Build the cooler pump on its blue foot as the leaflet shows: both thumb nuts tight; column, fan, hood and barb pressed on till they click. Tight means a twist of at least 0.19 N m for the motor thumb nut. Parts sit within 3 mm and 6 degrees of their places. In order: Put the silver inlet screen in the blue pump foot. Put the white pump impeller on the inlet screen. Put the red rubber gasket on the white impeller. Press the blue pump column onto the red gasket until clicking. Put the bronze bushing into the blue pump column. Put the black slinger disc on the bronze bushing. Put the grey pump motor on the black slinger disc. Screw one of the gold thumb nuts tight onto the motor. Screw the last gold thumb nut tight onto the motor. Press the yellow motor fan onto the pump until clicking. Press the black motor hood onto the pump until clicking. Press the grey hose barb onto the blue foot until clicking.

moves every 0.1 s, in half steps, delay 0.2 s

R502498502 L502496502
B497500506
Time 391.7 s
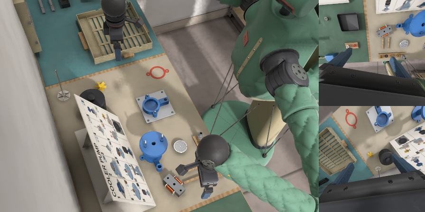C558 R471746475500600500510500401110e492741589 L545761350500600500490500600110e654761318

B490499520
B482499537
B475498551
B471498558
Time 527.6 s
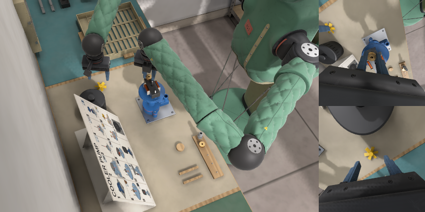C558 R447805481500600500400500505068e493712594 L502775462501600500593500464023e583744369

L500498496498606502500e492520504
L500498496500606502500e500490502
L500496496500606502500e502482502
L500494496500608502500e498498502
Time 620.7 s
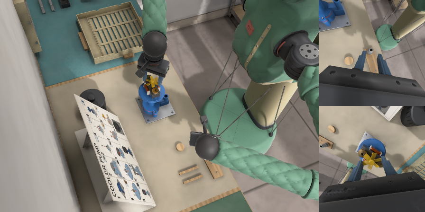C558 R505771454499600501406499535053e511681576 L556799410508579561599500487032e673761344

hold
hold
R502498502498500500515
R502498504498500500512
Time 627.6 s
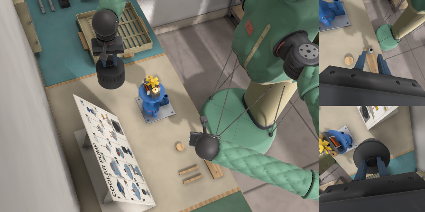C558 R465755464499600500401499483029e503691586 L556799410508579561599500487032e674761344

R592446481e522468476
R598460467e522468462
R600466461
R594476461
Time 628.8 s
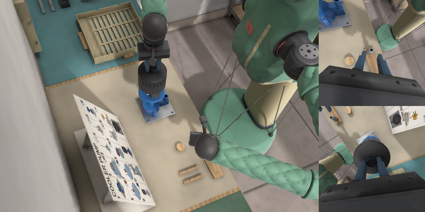C558 R505754454500600500401500483029e510680581 L556799410508579561599500487032e673761344

R502518502
hold
hold
hold
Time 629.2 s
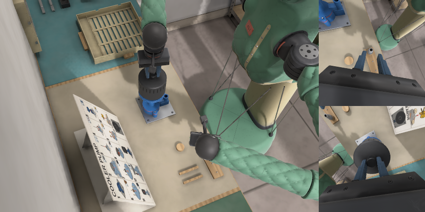C558 R505762454500600500401500483029e509684580 L556799410508579561599500487032e674761344

R500498502
R500502500
R500506500
R500508502
R500506502
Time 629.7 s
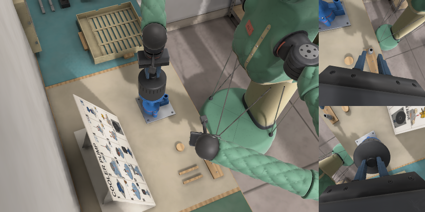C558 R505762454500600500401500483029e508684579 L556799410508579561599500487032e674761344

R502504502
R502506502
R502506504
R502506504
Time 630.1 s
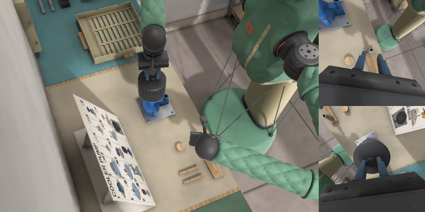C558 R505764454500600500401500483029e508685579 L556799410508579561599500487032e674761344

R500510502
R500514500
hold
hold
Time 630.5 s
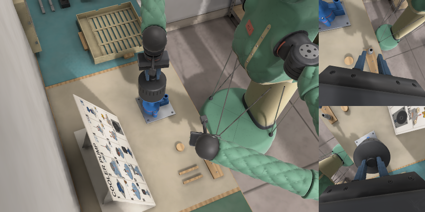C558 R505765454500600500401500483029e508685579 L556799410508579561599500487032e673761344

R500506502
R500500504500500500514
R500498504500500500512
hold
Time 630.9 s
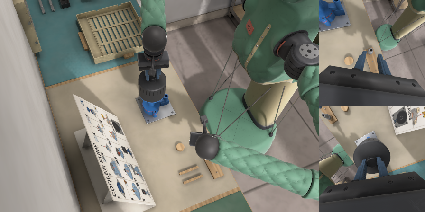C558 R505765454500600500401500483029e507685579 L556799410508579561599500487032e673761344

hold
hold
hold
hold
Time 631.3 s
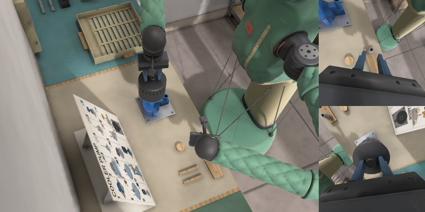C558 R505765454500600500401500483041e507685579 L556799410508579561599500487032e673761344

R502498502
hold
hold
hold
R502480504 L502500508500494500500
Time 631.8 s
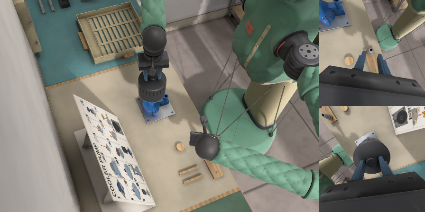C558 R505765454500600500401500483041e508685579 L556799410508579561599500487032e673761344

R500464506e506492490 L502506514500488500500
R488456516 L504512520500480500500
R472460532 L504518524500476500500
R450478556 L502524524500482500500
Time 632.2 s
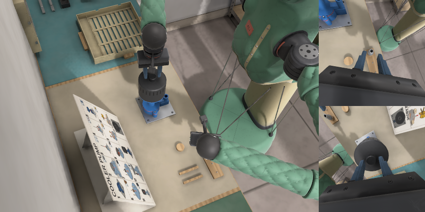C558 R504761454500600500401500483041e509684580 L556800412504579561600500493032e675761344

R434500574 L500528522500490500500
R426522582e480530556 L498528516
R428532582e480530552 L498522512
R434534576e480534548 L500510506
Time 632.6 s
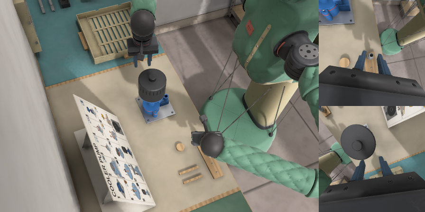C558 R493758466500600500401500483041e507685590 L556807416498579562600500504032e678762344

R432536576e480538546
R430534576
R434530574
R448522558
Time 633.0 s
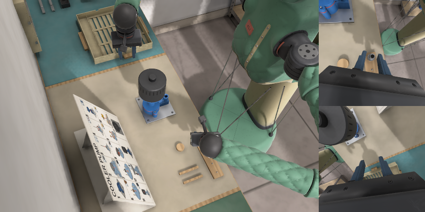C558 R477766482500600500401500483041e504690604 L556809417497579562600500505032e678763344

R468514538
R488504518
R498498506
R502496502
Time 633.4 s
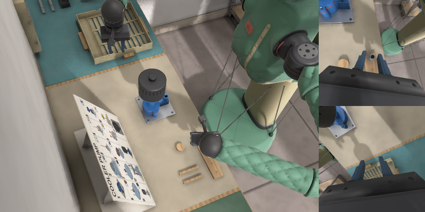C558 R467771492500600500401500483041e502696613 L556809417497579562600500505032e678763344

hold
hold
hold
hold
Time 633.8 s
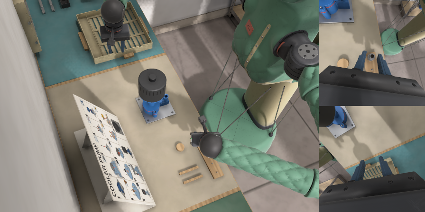C558 R467771492500600500401500483041e502696614 L556809416497579562600500505032e678763344

L500496504
hold
hold
hold
L502498502498500502474
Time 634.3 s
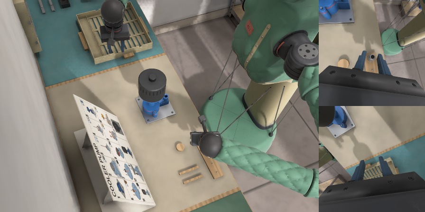C558 R467771492500600500401500483041e502696614 L556809417497579562600500505032e677763344

hold
L502496502500500500500
hold
hold
hold
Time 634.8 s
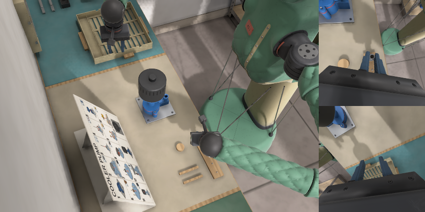C558 R467771492500600500401500483041e502696614 L556809417497579561600500505014e678763344

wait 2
L502480502
L500462504
L496446510500492500500
L490438518500480500500
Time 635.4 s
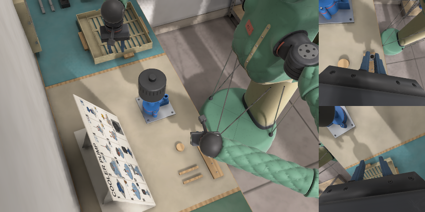C558 R467771492500600500401500483041e502696614 L556808417497579561600500505014e678763344

L482444534500460500500
L470454550500442500500
L464466558500432502500
L464472558500432502500e482492498
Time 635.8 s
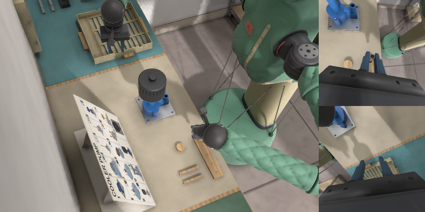C558 R467771492500600500401500483041e502696614 L553797420488579560598500520014e679761344

L466480556502434502500e468492496
Re494504486 L468486558502436502500e452490496
L468492556500438500500
L470492554500438500500
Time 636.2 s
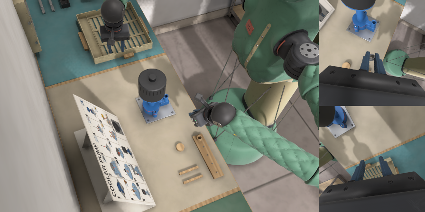C558 R467771492500600500401500483041e502696614 L545791432461579547577500564014e676759344

L470496552500438500500
L470498554500438500500
L468498556500434500500e346512513
L476496542500450500500e374516515
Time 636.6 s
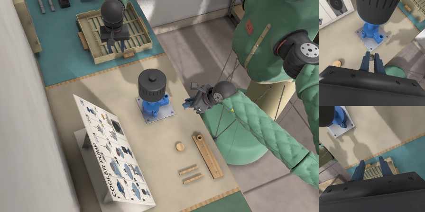C558 R467771492500600500401500483041e502696613 L538790443444579525541500591014e660758343

L488496522500476500500
hold
hold
hold
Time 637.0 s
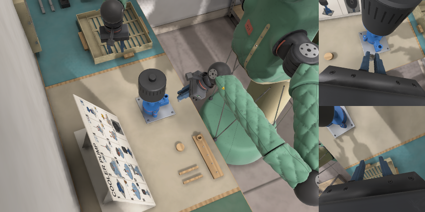C558 R467771492500600500401500483041e502696613 L533790450439579505508500600014e637759345

L492498512
L480500522
L466504538
L458506548500500502500
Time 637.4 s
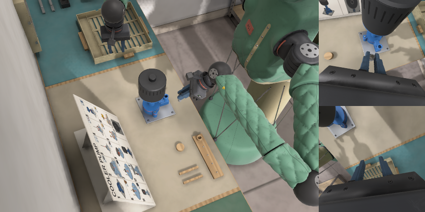C558 R468771492500600500401500483041e502696613 L533790451439579505508500600014e636759345

L456508540
L462512526e446508518
L470512512
L478510506
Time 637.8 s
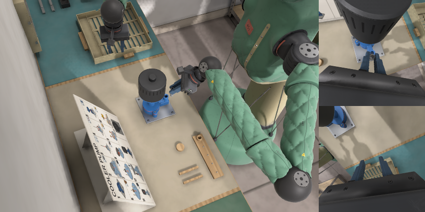C558 R467771492500600500401500483041e502696613 L524792459439579505508500600014e621761349

L488504504
hold
L500498504498498500500
hold
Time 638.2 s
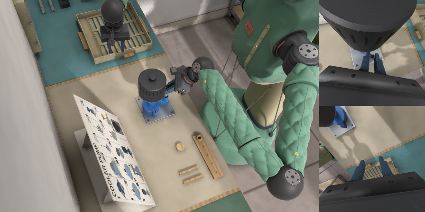C558 R467771492500600500401500483041e502696613 L519795460439579505508500600014e617761350

hold
hold
hold
L504498500
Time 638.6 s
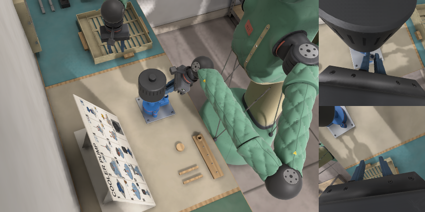C558 R467771492500600500401500483041e502696613 L519795460439579504507500600014e615761351

hold
hold
hold
hold
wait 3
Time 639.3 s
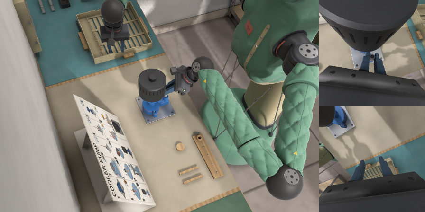C558 R467771492500600500401500483041e502696613 L519795460439579504507501600014e616761350

L500500504
L500504504
L500506504
L502508502
L502508502
L502512502
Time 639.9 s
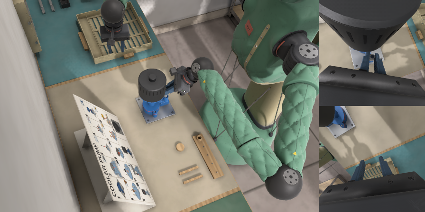C558 R467771492500600500401500483041e502696613 L519796460438579504507501600014e616762350

L502516502
L500498502500500498500
hold
hold
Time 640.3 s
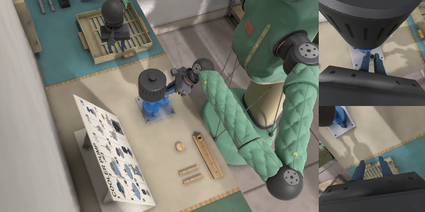C558 R467771492500600500401500483041e502696613 L519798460438579504507500600014e616763350

hold
hold
hold
L500486502500500502500
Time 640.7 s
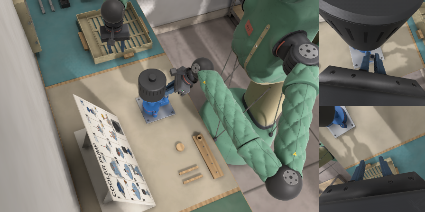C558 R467771492500600500401500483041e502696613 L519797460439579504507500600014e616763350

L500482502
L502484502
hold
hold
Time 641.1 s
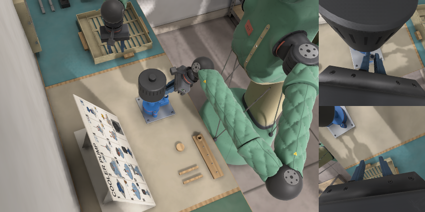C558 R467771492500600500401500483041e502696613 L519795460438579505507500600014e616762350

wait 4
L502498504
L502500504
L500504504
L500506504
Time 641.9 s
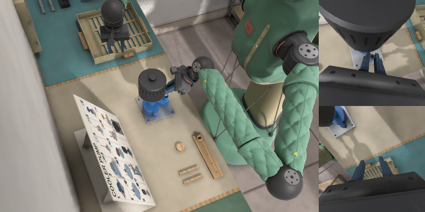C558 R467771492500600500401500483041e502696613 L519795460438578504507500600014e616762350

L502508504
L502508504
L500506502
L500508502
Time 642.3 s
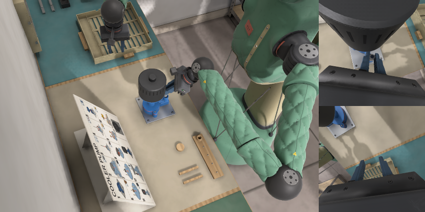C558 R467771492500600500401500483041e502696613 L519796460438579504507500600014e616763350

L500512502
L500516502
L498514502
L498510502
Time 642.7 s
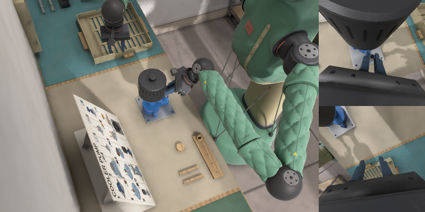C558 R467771492500600500401500483041e502696613 L519798460438578504507500600014e616764350

L498508502
L498510502
L498510502
L498510502
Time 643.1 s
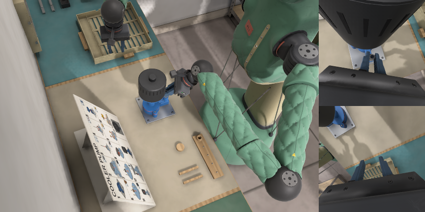C558 R467771492500600500401500483041e502696613 L519800460439579504507500600014e616765350

L498510502
L500498502
L498498502
hold
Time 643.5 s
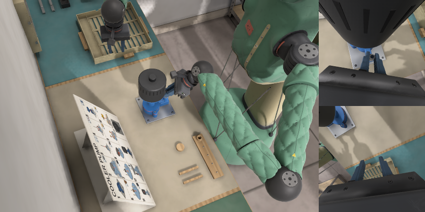C558 R467771492500600500401500483041e502696613 L519801460438578504507500600014e617766350

hold
hold
hold
L502498502
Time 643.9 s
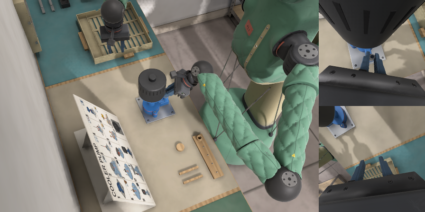C558 R467771492500600500401500483041e502696613 L519801460439579505508500600014e616766350

hold
hold
hold
hold
hold
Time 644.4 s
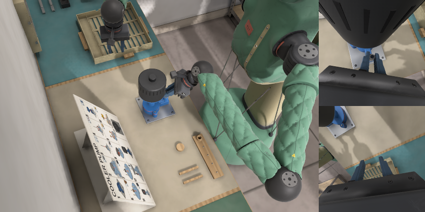C558 R467771492500600500401500483041e502696613 L519801460438578505507500600014e617766350

hold
hold
L502496502500500500514
L502496502500500500512
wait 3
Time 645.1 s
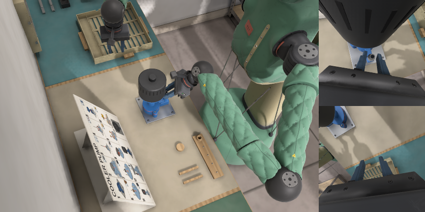C558 R467771492500600500401500483041e502696613 L519801460438578505507500600028e617766350

hold
hold
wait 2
L508486502
L516474502
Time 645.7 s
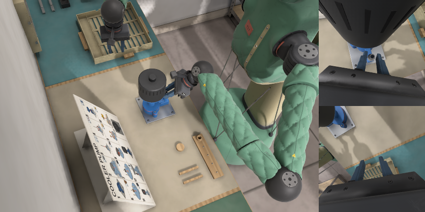C558 R467771492500600500401500483041e502696613 L519801460438578505507500600026e617766350

L528462498498502496500
L540456492498504492500
L552454476498510484500
L562456458496516476500
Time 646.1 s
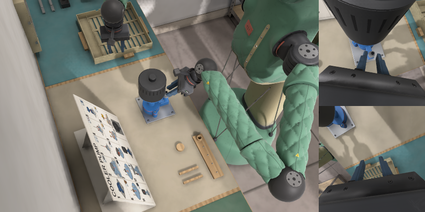C558 R467771492500600500401500483041e502696613 L523796459440580505508501600026e619764349

L570452448494522468500
L574450444494522466500
L568452448494520468500e558472490
L560460456492518472500e542476494
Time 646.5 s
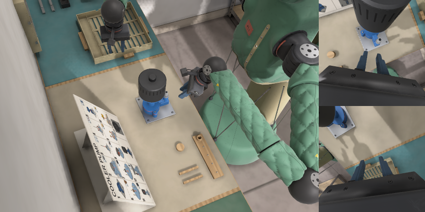C558 R467771492500600500401500483041e502696613 L537786450456589509521501598026e632757346

L542470470494514478500
L526480482496510486500
L512488492
hold
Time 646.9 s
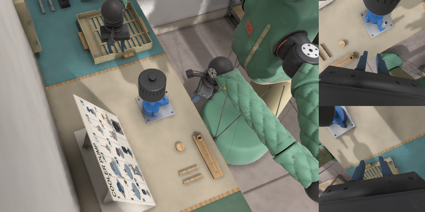C558 R467771492500600500401500483041e502696613 L548779442473596510532500595026e643752344

L502498502
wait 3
L500498504
hold
hold
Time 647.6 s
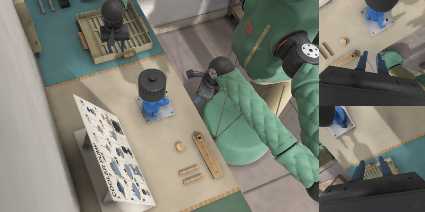C558 R467771492500600500401500483041e502696613 L549779441475596509533500594026e644751344

hold
hold
hold
hold
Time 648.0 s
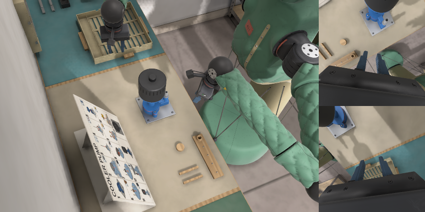C558 R467771492500600500401500483041e502696613 L549779441475596509533500594026e644751344

hold
hold
hold
hold
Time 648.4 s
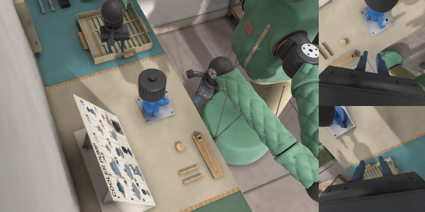C558 R467771492500600500401500483041e502696613 L549779441475596509533500594026e644751344

done
